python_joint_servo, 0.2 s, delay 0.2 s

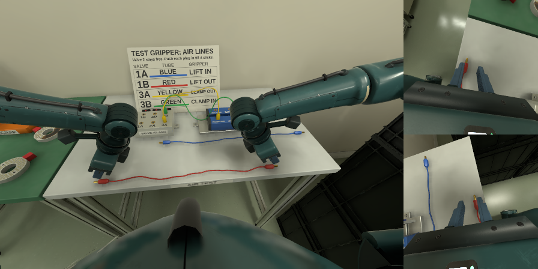R joints 105 35 -118 119 85 -103 -9, 376 -246 60, 2 -60 -80, -100 -1 -2, 29. L joints 109 39 -122 121 86 -101 -9, 366 268 59, -2 59 -81, 100 3 0, 29. Torso joints 355. Base. Head -4 45. Camera 110 -6 435, 70 -5 -71, -8 -100 0
right.servo_j([1.840, 0.612, -2.059, 2.080, 1.491, -1.806, -0.157])
right.gripper.move(0.029)
left.servo_j([1.894, 0.676, -2.128, 2.117, 1.506, -1.764, -0.161])
left.gripper.move(0.029)
torso.move(0.355)
base.move(0.000, 0.000, 0.000)
head.move(-0.075, 0.789)

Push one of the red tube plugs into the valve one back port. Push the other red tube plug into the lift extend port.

right.servo_j([1.799, 0.574, -2.095, 2.088, 1.457, -1.820, -0.108])
left.servo_j([1.851, 0.648, -2.165, 2.139, 1.466, -1.774, -0.106])
